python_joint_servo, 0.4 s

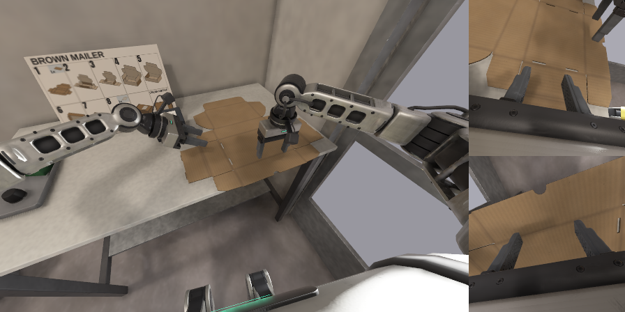R joints 68 49 -71 103 -104 93 -135, 447 -216 900, 2 2 -100, -11 99 2, 83. L joints 73 36 -84 85 115 -41 130, 527 11 933, 16 -80 -58, -98 -19 0, 50. Torso joints 408. Base. Head -12 48. Camera 117 -16 1280, 66 -14 -74, -21 -98 0
right.servo_j([1.182, 0.847, -1.239, 1.795, -1.814, 1.631, -2.354])
right.gripper.move(0.083)
left.servo_j([1.269, 0.624, -1.472, 1.480, 2.005, -0.708, 2.275])
left.gripper.move(0.050)
torso.move(0.408)
base.move(0.000, 0.000, 0.000)
head.move(-0.210, 0.837)

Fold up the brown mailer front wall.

right.servo_j([1.147, 0.915, -1.202, 1.862, -1.816, 1.576, -2.188])
right.gripper.move(0.087)
left.servo_j([1.286, 0.538, -1.505, 1.415, 1.962, -0.704, 2.324])
left.gripper.move(0.054)
